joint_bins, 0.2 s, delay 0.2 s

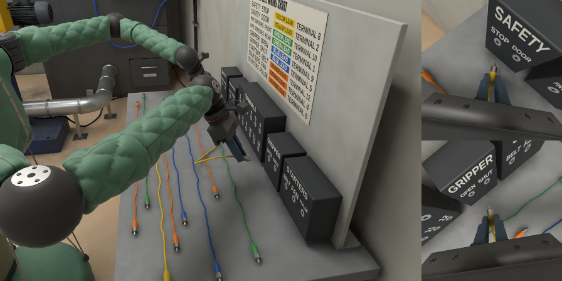R joints 90 43 -90 105 -121 87 -95, 867 -200 95, 47 -19 -86, -37 -93 0, 13. L joints 92 57 -97 111 -127 85 -87, 829 375 60, 47 34 -82, 59 -81 0, 13. Torso joints 579. Base. Camera 716 -966 600, 7 86 -51, 100 -9 0

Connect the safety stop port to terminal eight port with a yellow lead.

128 116 128 126 129 125 122 2 130 134 130 134 131 120 111 0 128 128 128 128
